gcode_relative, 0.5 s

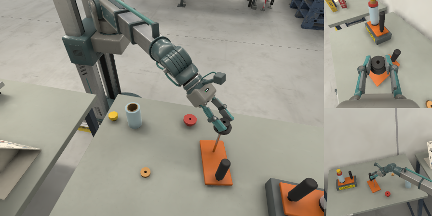R 700 -648 185, 73 -37 -57, -45 -89 0, 35. Camera 603 -1052 644, -16 66 -73, 97 22 0

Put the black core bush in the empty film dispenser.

G91 G1 X0.6 Y-0.1 Z-50.2 A0.0 B0.0 C0.0 S27.2
